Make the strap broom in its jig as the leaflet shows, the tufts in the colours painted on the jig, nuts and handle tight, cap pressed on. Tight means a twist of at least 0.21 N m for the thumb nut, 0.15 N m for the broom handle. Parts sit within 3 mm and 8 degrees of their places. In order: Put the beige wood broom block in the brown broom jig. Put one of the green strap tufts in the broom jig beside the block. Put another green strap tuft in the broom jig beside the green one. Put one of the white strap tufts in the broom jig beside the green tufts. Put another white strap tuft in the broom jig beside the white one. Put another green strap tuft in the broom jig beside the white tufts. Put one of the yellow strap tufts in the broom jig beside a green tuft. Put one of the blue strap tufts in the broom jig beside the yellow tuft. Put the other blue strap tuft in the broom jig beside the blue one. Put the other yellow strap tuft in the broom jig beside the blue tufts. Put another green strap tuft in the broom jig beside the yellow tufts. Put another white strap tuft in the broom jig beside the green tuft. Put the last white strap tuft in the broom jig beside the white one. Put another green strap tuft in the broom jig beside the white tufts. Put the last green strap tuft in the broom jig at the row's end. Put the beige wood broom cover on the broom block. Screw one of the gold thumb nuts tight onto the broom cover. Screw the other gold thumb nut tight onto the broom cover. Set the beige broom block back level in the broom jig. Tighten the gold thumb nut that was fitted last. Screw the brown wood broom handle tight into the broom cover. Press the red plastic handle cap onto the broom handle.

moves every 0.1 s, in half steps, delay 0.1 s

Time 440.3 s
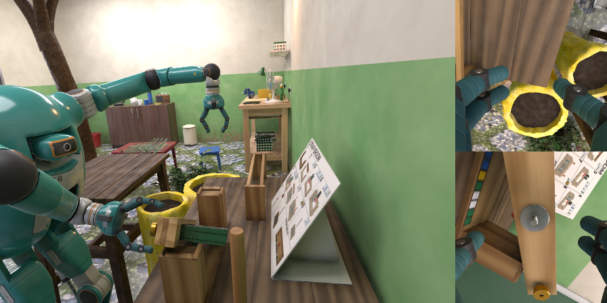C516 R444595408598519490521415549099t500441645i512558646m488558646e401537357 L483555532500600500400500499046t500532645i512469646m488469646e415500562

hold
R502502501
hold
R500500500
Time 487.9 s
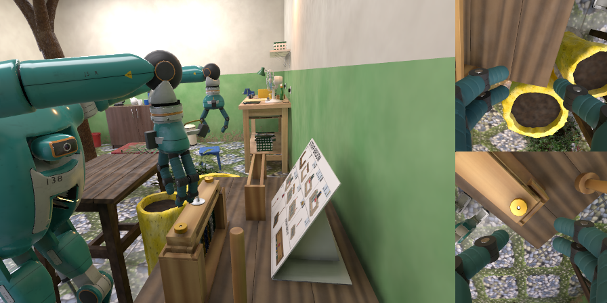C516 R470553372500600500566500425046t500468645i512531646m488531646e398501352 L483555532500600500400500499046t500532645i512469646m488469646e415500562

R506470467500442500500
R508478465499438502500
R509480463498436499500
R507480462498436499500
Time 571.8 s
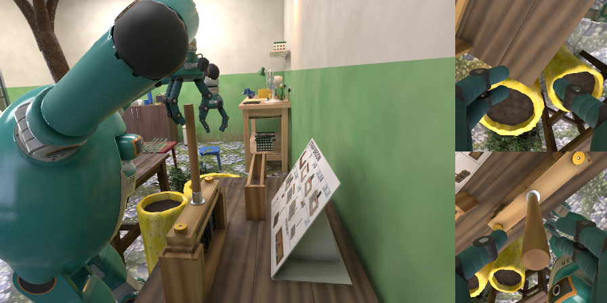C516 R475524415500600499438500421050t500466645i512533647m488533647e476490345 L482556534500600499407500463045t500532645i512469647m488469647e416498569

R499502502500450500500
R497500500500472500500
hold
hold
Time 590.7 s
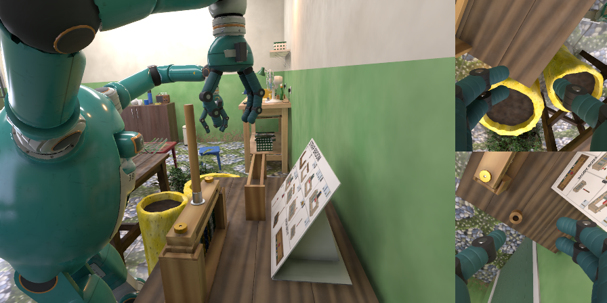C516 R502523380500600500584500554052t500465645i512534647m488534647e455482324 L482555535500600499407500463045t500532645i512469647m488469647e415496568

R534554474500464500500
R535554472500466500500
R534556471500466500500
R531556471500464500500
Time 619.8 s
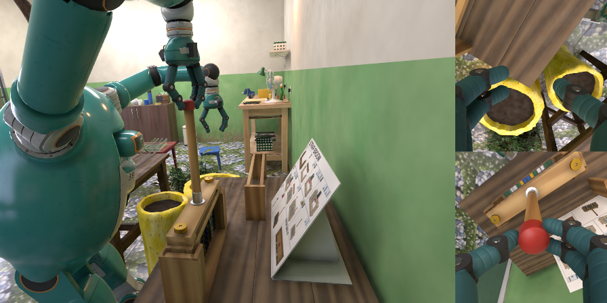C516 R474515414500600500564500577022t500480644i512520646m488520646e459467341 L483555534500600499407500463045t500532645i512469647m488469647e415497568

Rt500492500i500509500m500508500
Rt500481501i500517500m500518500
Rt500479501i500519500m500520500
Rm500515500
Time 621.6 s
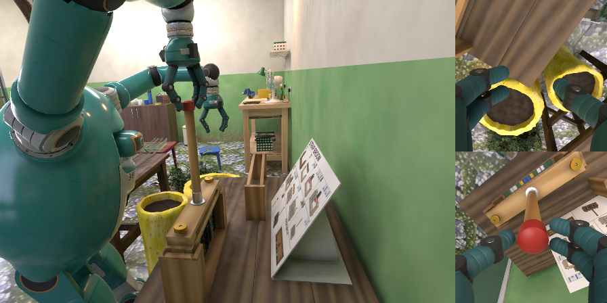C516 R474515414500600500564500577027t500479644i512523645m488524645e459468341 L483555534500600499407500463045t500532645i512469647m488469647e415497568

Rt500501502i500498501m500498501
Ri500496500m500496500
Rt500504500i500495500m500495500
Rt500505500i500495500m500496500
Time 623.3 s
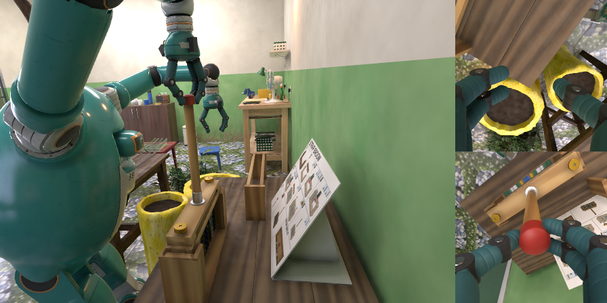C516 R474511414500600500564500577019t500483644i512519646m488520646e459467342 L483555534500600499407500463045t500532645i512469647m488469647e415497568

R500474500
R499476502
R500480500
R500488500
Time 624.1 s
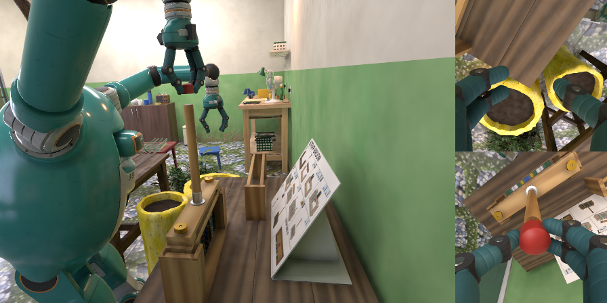C516 R473506414500600500564500577019t500483644i512519646m488520646e459465343 L483555534500600499407500463045t500532645i512469647m488469647e415497568

R501520498
R500520500
R500516500
R500516500t500531483
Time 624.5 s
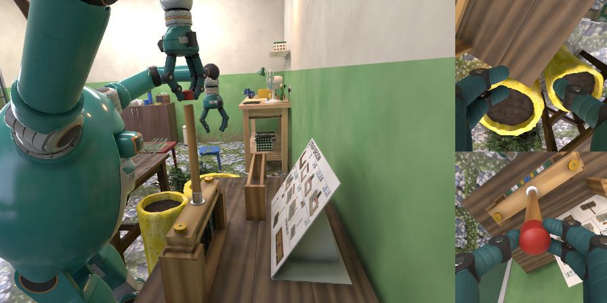C516 R473510414500600500564500577019t500483644i512519646m488520646e458466342 L483555534500600499407500463045t500532645i512469647m488469647e415497568

R500512500
R499510502
R499508502
R500508500
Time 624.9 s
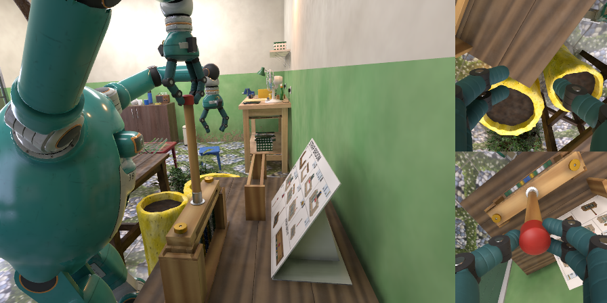C516 R473513414500600500564500577019t500483644i512519646m488520646e459467342 L483555534500600499407500463045t500532645i512469647m488469647e415497568

R501508498
R503508500
R502506501
hold
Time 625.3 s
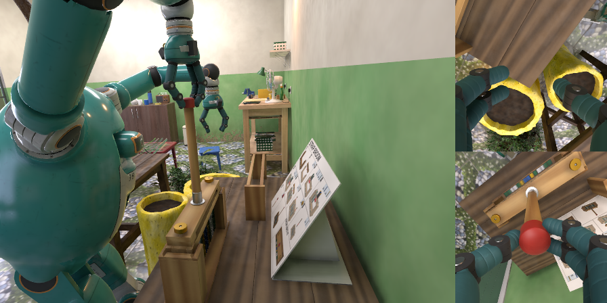C516 R474514414500600500564500577019t500483644i512519646m488520646e459467341 L483555534500600499407500463045t500532645i512469647m488469647e415497568

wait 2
R500502500
hold
R500504500
R500506500
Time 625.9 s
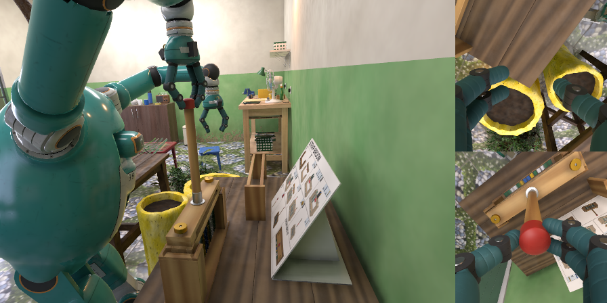C516 R474515414500600500564500577019t500483644i512519646m488520646e459467341 L482555534500600499407500463045t500532645i512469647m488469647e415497568

hold
hold
hold
R500502500
R500504500
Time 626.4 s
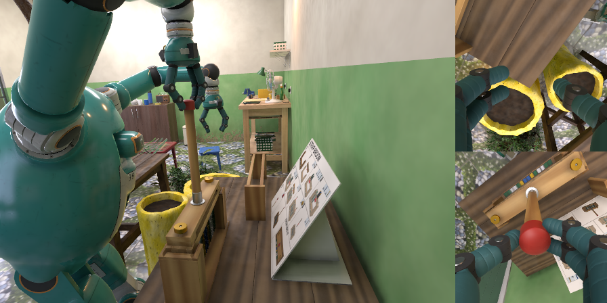C516 R474515414500600500564500577019t500483644i512519646m488520646e459468341 L482555534500600499407500463045t500532645i512469647m488469647e415497568

R500504500
R500506500
R500508500
R500510500t500530484i500473487
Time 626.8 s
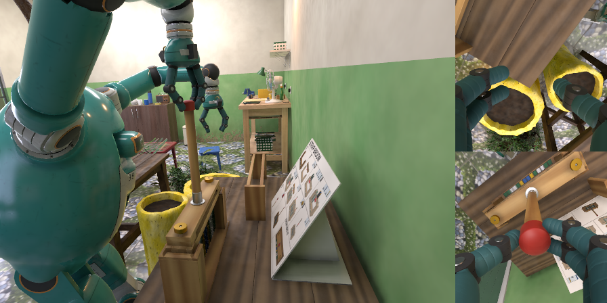C516 R473516414500600500564500577019t500483644i512519646m488520646e459468341 L482555534500600499407500463045t500532645i512469647m488469647e415497568

R500512500
R501512498
hold
R500512500
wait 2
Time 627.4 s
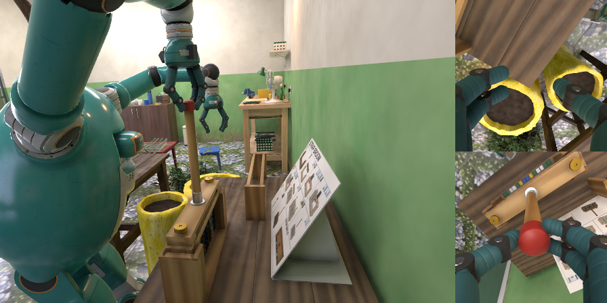C516 R473516414501600500564500577019t500482644i512519645m488519645e459468341 L482555534500600499407500463045t500532645i512469647m488469647e415497568

hold
hold
hold
R500510500
R500508500
R500504500
R498502499
R498500499
R500498500
R500498500
hold
hold
hold
R500496500
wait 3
R497498500
R497502500
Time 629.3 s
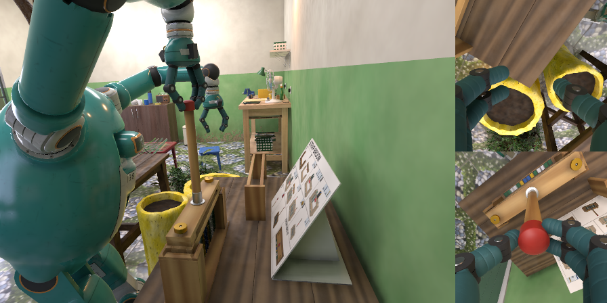C516 R474516414500600500564500577019t500482645i512519645m488519645e459468341 L483555534500600499407500463045t500532645i512469647m488469647e415497568

R500504500
R500506500
hold
hold
Rt500517493i500486495m500486495
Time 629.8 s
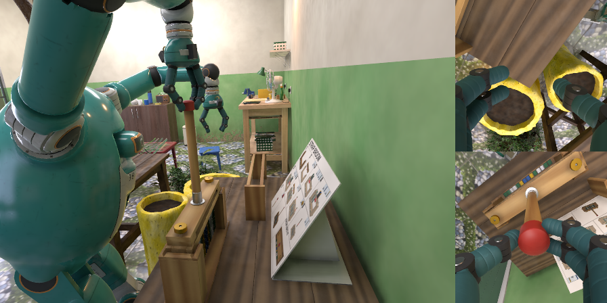C516 R473516414500600500564500577022t500481645i512520646m488520646e459468341 L482555534500600499407500463045t500532645i512469647m488469647e415497568

Rt500501500i500499500m500499500
Rt500498500i500501500m500501500
Rt500497500i500502500m500502500
Rt500497500i500503500m500503500
Rt500491500i500508500m500508500
Rt500483500i500519500m500519500
Rt500483501i500516501m500519501
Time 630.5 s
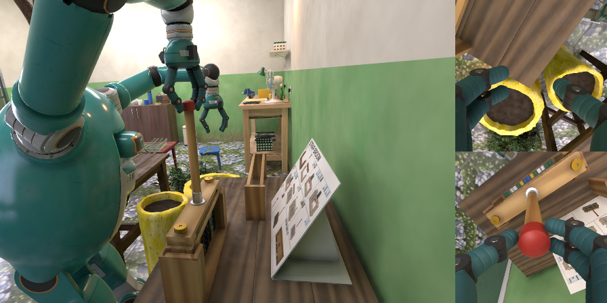C516 R473516414500600500564500577029t500477645i512523646m488524646e460468341 L483555534500600499407500463045t500532645i512469647m488469647e415497568

Rm500511501
hold
Rt500498500m500499500
hold
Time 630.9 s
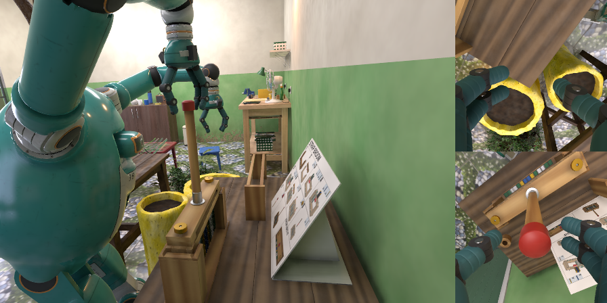C516 R473516414500600500564500577062t500460646i512539647m488539647e460468341 L482555534500600499407500463045t500532645i512469647m488469647e415497568

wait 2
R501492498
R503482500
R500470500
R497460500e489484507
R498454499 Le500492497
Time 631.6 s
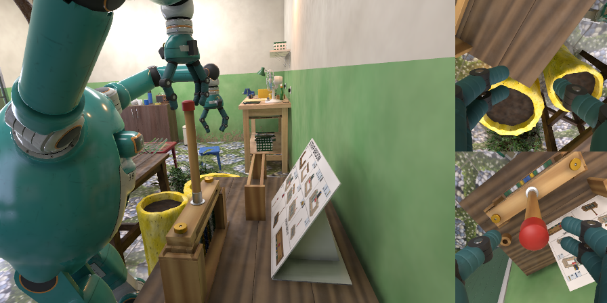C516 R473512414500600500564500577062t500460646i512539647m488539647e458466342 L483555534500600499407500463045t500532645i512469647m488469647e415497568

R501454496
R502458481
R504470463
R505480443
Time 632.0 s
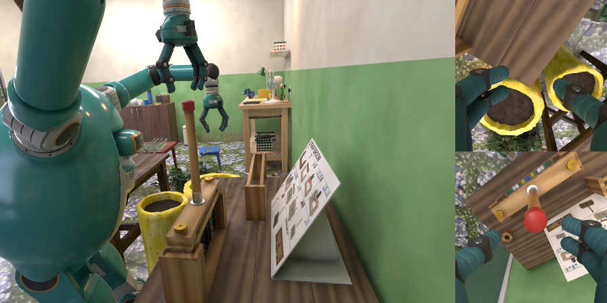C516 R474502411500600500564500577062t500460646i512539647m488539647e456464340 L482556535500600499407500463045t500532645i512469647m488469647e415496568

R505492430
R506500425
R509500425
R509500428
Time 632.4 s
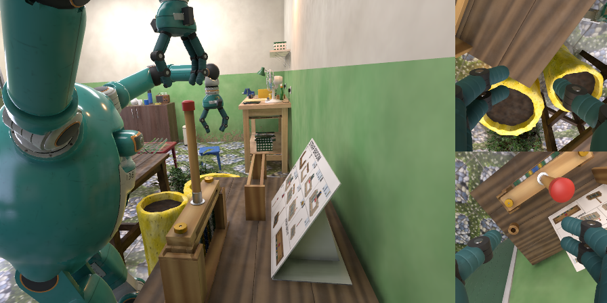C516 R475501396500600500564500577062t500460646i512539647m488539647e451471329 L482555534500600499407500463045t500532645i512469647m488469647e415496568

R508500429
R508498432
R508498439
R505498458
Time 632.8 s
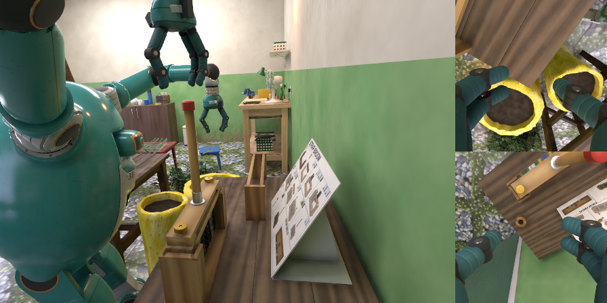C516 R476500381500600500564500577062t500460646i512539647m488539647e446477321 L482555534500600499407500463045t500532645i512469647m488469647e415496568

R502498476
R500500490
R500500497
hold
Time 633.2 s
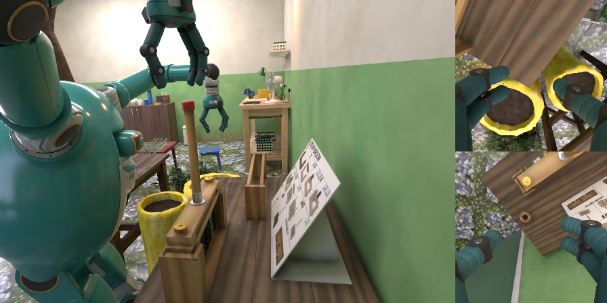C516 R477500376500600500564500577062t500460646i512539647m488539647e444478319 L482555534500600499407500463045t500532645i512469647m488469647e415496568

hold
hold
hold
hold
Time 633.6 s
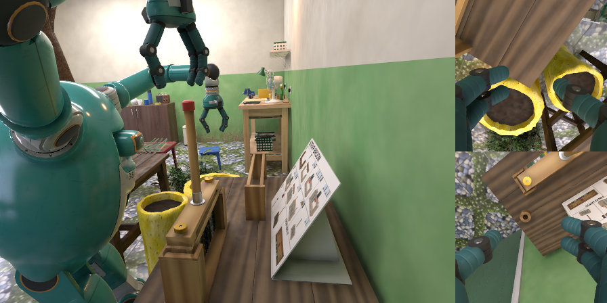C516 R477500376500600500564500577062t500460646i512539647m488539647e444478319 L482555534500600499407500463045t500532645i512469647m488469647e415496568

hold
hold
hold
hold
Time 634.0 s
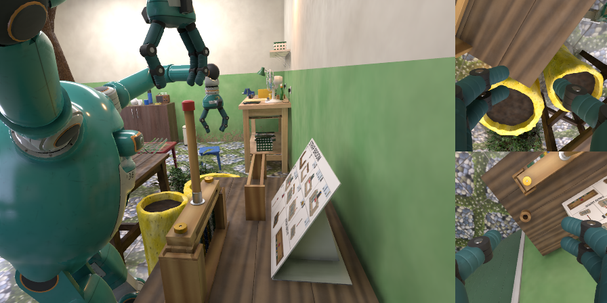C516 R477500376500600500564500577062t500460646i512539647m488539647e444478320 L483555534500600499407500463045t500532645i512469647m488469647e415496568

done
